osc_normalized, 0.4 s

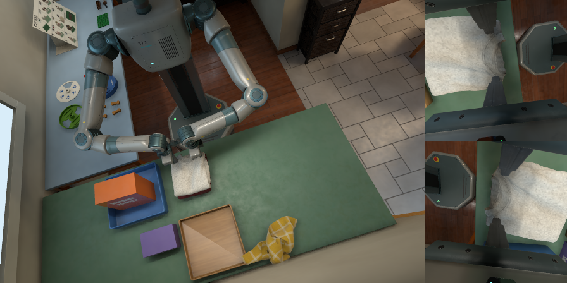R 540 -115 85, 0 0 -100, 100 0 0, 0. L 543 21 85, 0 0 -100, -100 0 0, 0. Base. Camera 1002 174 1244, -40 -5 -91, 23 96 -16

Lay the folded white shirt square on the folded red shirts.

[0.000, -0.001, -0.025, 0.000, 0.000, 0.000, 1.00, 0.001, 0.000, -0.031, 0.000, 0.000, 0.000, 0.99, 0.000, 0.000, 0.000]
